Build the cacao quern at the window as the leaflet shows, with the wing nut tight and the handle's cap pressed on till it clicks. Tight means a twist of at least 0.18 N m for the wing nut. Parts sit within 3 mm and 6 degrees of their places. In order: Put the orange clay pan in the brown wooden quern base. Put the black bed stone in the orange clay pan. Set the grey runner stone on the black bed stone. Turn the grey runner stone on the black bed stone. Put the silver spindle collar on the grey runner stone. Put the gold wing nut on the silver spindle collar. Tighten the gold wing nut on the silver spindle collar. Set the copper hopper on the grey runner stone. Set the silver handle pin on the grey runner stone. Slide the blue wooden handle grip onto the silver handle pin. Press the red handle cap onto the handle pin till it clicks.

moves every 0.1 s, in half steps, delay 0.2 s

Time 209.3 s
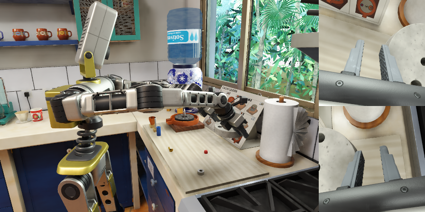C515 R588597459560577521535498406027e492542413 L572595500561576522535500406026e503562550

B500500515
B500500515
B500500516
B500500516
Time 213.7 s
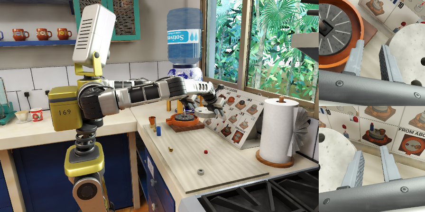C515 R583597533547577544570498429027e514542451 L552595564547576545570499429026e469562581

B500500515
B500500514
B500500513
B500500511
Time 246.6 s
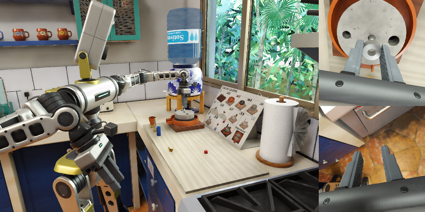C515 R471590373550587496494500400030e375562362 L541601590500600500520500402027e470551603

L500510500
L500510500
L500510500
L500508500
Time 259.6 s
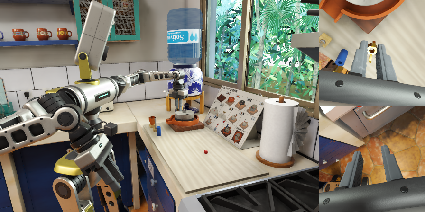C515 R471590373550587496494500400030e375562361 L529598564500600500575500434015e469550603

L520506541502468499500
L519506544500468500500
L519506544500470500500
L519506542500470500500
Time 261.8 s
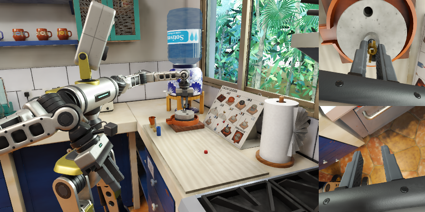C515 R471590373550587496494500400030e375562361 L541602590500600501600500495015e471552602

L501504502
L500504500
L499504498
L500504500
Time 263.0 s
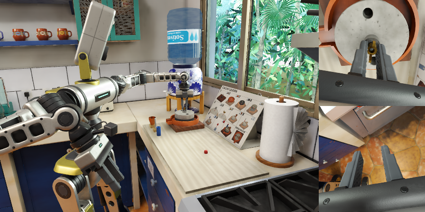C515 R471590373550587496494500400030e375562361 L541604590500600501600500495015e470552602

L500504500
L500500500
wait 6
L500500500500516500500
L500502500500538500500
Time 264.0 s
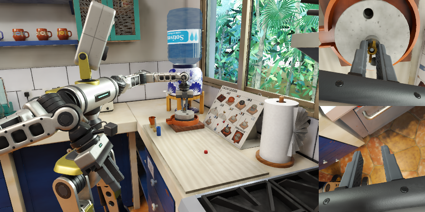C515 R471590373550587496494500400030e375562361 L541605590500600500600500495015e470552603

L500504500500560500500
L500506500500576500500
L500504500500584500500
L500504500500588500500
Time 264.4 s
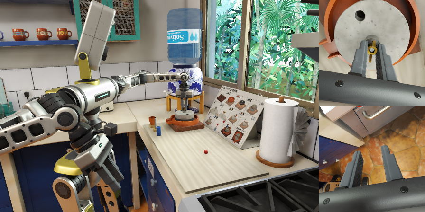C515 R471590373550587496494500400030e375562361 L541605590500600501592500461015e470552603

L500504500498588501500
L500504500500586500500
L500504500500586500500
L500504500500588500500
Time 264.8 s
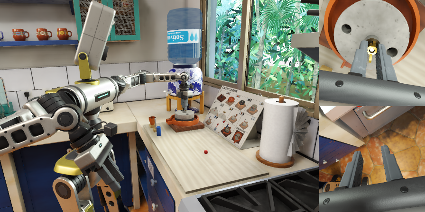C515 R471590373550587496494500400030e375562361 L541605590500600500549500413015e470552603

L500504500500588500500
L500504500500588500500
L500504500500586500500
L500504500501586502500
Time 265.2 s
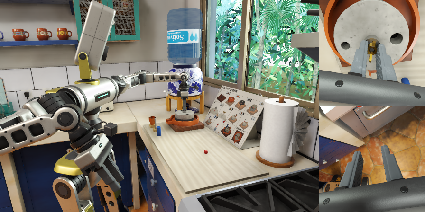C515 R471590373550587496494500400030e375562361 L541605590501600500484500401015e470551603

L500504500501588502500
L500504500500588500500
L500504500500586500500
L500504500500586500500
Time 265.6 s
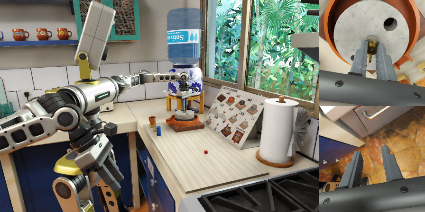C515 R471590373550587496494500400030e375562361 L541605590500600500427500432015e470552603

L500504500500588500500
L500504500500588500500
L500504500500588500500
L500504500500586500500
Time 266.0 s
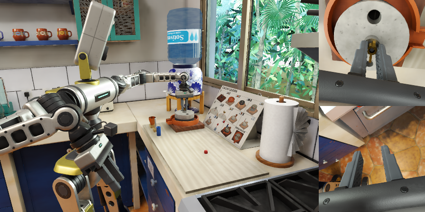C515 R471590373550587496494500400030e375562361 L541605590500600500400500492015e470552603

L500504500500586500500
L500504500500588500500
L500504500500588500500
L500504500500586500500
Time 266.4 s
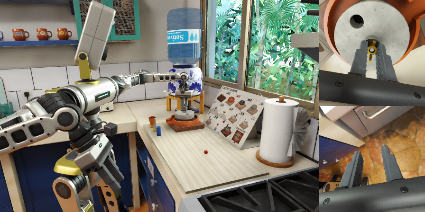C515 R471590373550587496494500400030e375562361 L541605590500600500417500555015e470552603

L500504500500574500500
L500504500500556500500
L500504500500534500500
hold
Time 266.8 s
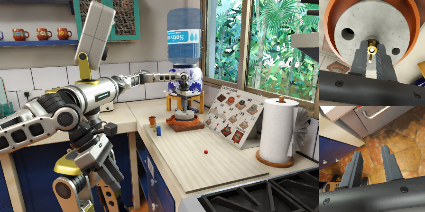C515 R471590373550587496494500400030e375562361 L541605590500600500462500592015e470552603

hold
L500504500500500500531
hold
hold
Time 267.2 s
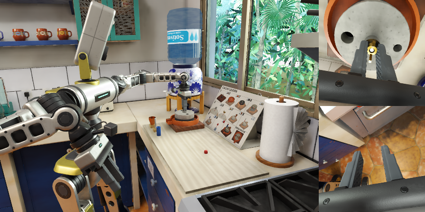C515 R471590373550587496494500400030e375562361 L541605590500600500471500596015e470552603

hold
L502500499500498500500
L502500499500482500500
L500498500500462500500
L498498501500438500500
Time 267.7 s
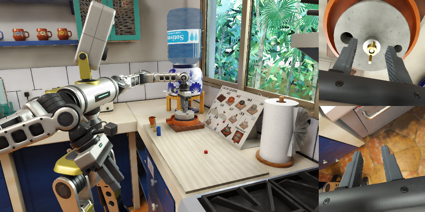C515 R471590373550587496494500400030e375562361 L541606590500600500471500596046e470552603

L500500500500420500500
L500500500500412500500
L500500500500410500500
L501500502500410500500
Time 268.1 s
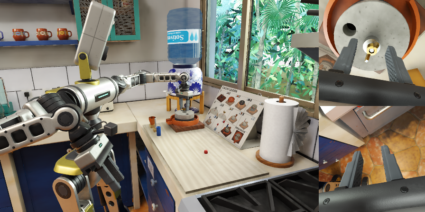C515 R471590373550587496494500400030e375562361 L541605590500600500432500574046e470552603

L501500502500412500500
L500500500500412500500
L500500500500410500500
L500500500500410500500
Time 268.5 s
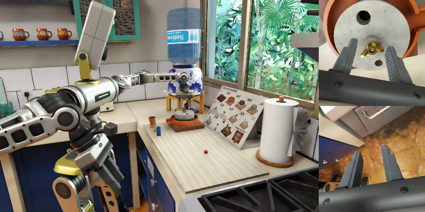C515 R471590373550587496494500400030e375562361 L541605590500600500401500514046e470552603

L500500500500410500500
L500500500500410500500
L500500500500410500500
L500500500500410500500
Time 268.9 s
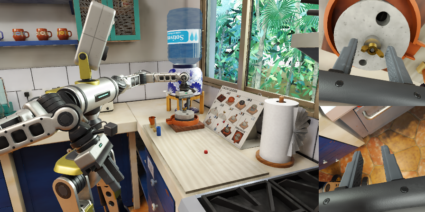C515 R471590373550587496494500400030e375562361 L541605590500600500415500448046e470552603

L500500500500410500500
L500500500500410500500
L500500500500412500500
L500500500500424500500
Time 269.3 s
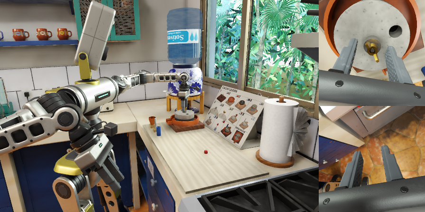C515 R471590373550587496494500400030e375562361 L541605590500600500468500405046e470552603

L500500500500442500500
L500500500500466500500
hold
hold
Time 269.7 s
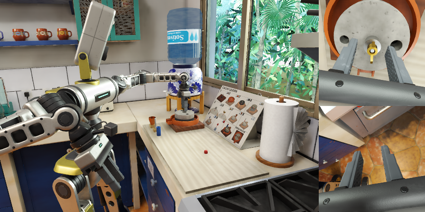C515 R471590373550587496494500400030e375562361 L541605590500600500524500403046e470552603

L500500500500500500460
L500500500500500500460
L500500500500500500472
L500500500
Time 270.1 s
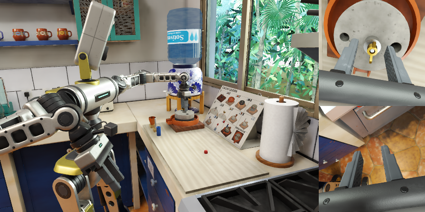C515 R471590373550587496494500400030e375562361 L541605590500600499530499404016e470552603

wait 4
L500496500
L500494500
hold
hold
L500496500502512499500
L500500500502532499500
L500504500500554500500
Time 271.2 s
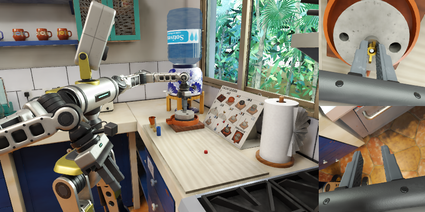C515 R471590373550587496494500400030e375562361 L541605590500600499530500404015e470552603

L500506500500576500500
L500508500500586500500
L500508500500590500500
L500506500500590500500
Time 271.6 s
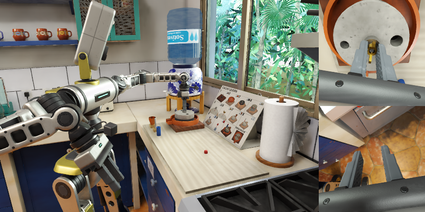C515 R471590373550587496494500400030e375562361 L541605590500600500490500400015e470552603

L501506502500590500500
L501506502500590500500
L501506502502590499500
L501506502502590499500
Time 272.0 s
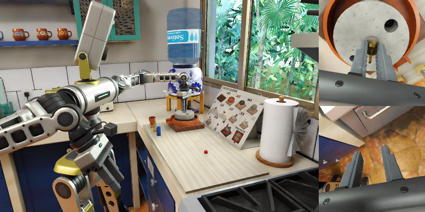C515 R471590373550587497494500400030e375562361 L541605590500600499429500429015e470552603

L501506502500590500500
L501506502500590500500
L501506502500590500500
L501506502500590500500
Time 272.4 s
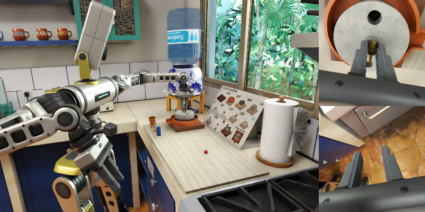C515 R471590373550587497494500400030e375562361 L541606590500600500400500490015e470552603

L501506502502590499500
L501504502502590499500
L503506501500590500500
L503506501500580500500
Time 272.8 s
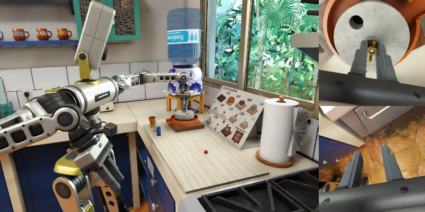C515 R471590373550587497494500400030e375562361 L541606590500600500417500556015e470552603

L503506501500564500500
L503504501500542500500
L503504501500518500500
hold
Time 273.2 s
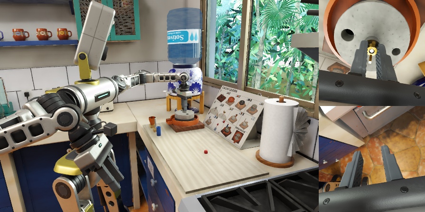C515 R471590373550587497494500400030e375562361 L541606590500600500463500593015e470552603

hold
L500502500
hold
hold
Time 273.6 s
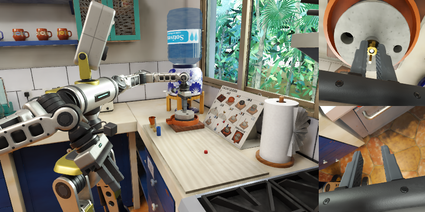C515 R471590373550587496494500400030e375562361 L541606590500600500471500596015e470552603

hold
L502502499500500500531
hold
hold
hold
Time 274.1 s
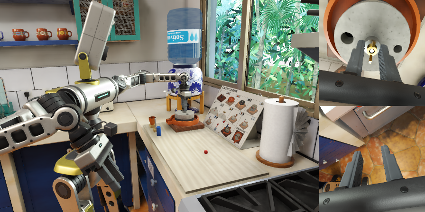C515 R471590373550587496494500400030e375562361 L541606590500600500471500596039e470552603

L498500501500492500500
L501502502500474500500
L501502502500450500500
L500500500500428500500
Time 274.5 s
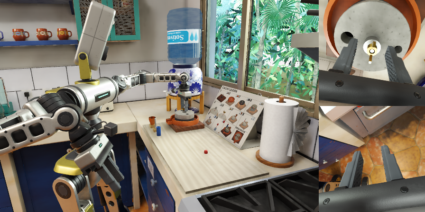C515 R471590373550587496494500400030e375562361 L541606590500600500466500594046e470552603

L499498498500416500500
L499498498500412500500
L500500500500410500500
L500500500500410500500
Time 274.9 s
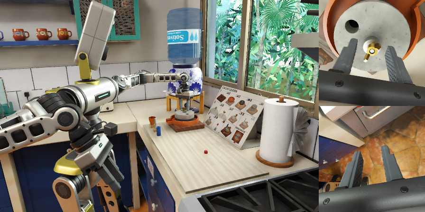C515 R471590373550587496494500400030e375562361 L541606590500600500421500561046e470552603

L500498500500410500500
L500498500500410500500
L500498500500410500500
L500500500500410500500
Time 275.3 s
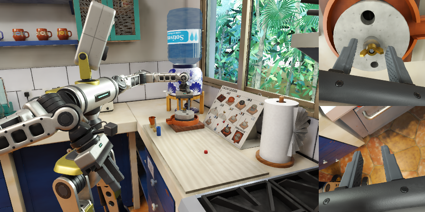C515 R471590373550587496494500400030e375562361 L541606590500600500400500497046e470552603

L500500500500410500500
L500500500500410500500
L500502500500412500500
L500502500500412500500
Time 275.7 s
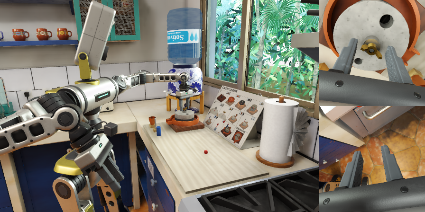C515 R471590373550587496494500400030e375562361 L541605590500600500425500434046e470552603

L500500500500410500500
L500500500500410500500
L500500500500416500500
L500500500500432500500
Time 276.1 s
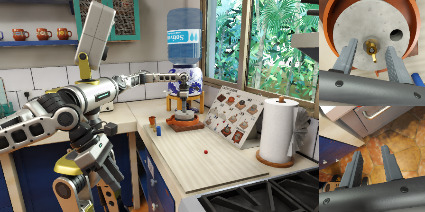C515 R471590373550587496494500400030e375562361 L541606590500600500484500401046e470552603

L500498500500454500500
L500498500500478500500
hold
hold
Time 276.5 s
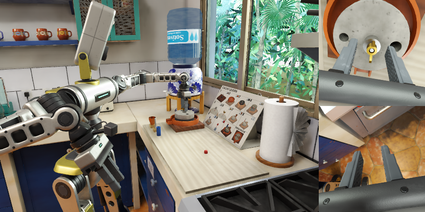C515 R471590373550587496494500400030e375562361 L541606590500600500528500404046e470552603

L500500500500500500460
L500500500500500500460
L500500500500500500466
hold
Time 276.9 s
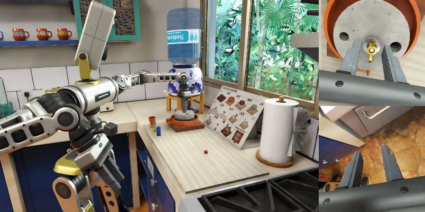C515 R471590373550587496494500400030e375562361 L541605590500600500530500404019e470552603

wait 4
L500502500500508500500
L500502500500528500500
L500504500500550500500
L500506500500572500500
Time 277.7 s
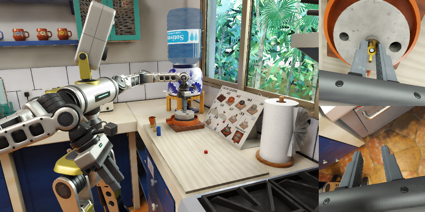C515 R471590373550587496494500400030e375562361 L541605590500600500527500404015e470552603

L500504500500586500500
L500504500500590500500
L500504500500590500500
L500504500500590500500
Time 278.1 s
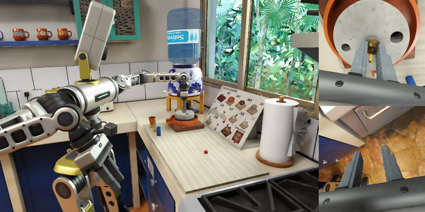C515 R471590373550587496494500400030e375562361 L541606590500600500477500403015e470552603

L500504500500590500500
L500504500500590500500
L500504500500592500500
L500504500500592500500
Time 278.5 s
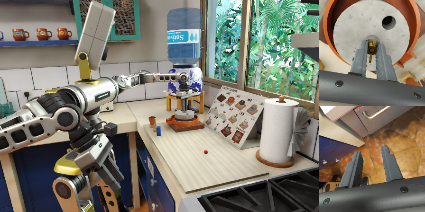C515 R471590373550587496494500400030e375562361 L541606590500600500421500439015e470552603

L500504500500590500500
L500504500500590500500
L499506498500590500500
L499504498500590500500
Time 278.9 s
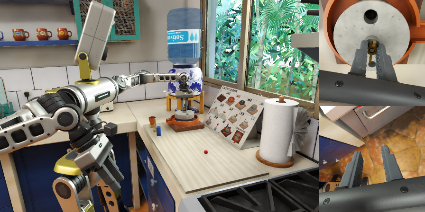C515 R471590373550587496494500400030e375562361 L541606590500600500400500504015e470552603

L499504498500592500500
L499504498500592500500
L499504498500584500500
L499504498500568500500
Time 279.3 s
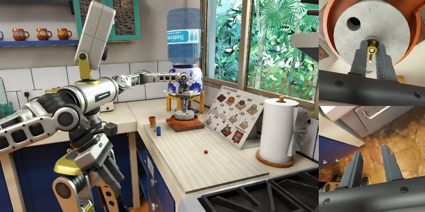C515 R471590373550587496494500400030e375562361 L541606590500600500426500567015e470552603

L500504500500548500500
L500504500500524500500
hold
hold
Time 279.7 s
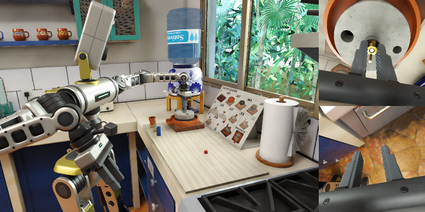C515 R471590373550587496494500400030e375562361 L541606590501600500468500595015e470552603

L499504498500500500531
hold
hold
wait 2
L500504500
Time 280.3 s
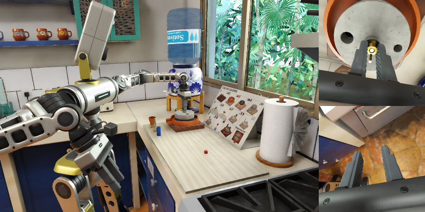C515 R471590373550587496494500400030e375562361 L541606590501600500471500596015e470551603

hold
hold
L500500500500492500500
L500500500500472500500
L500498500498450501500
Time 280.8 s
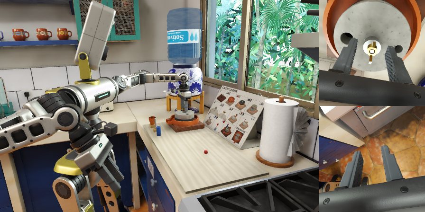C515 R471590373550587496494500400030e375562361 L541606590501600500471500596046e470552603

L500498500498430501500
L500500500500416500500
L500500500500410500500
L500500500500410500500
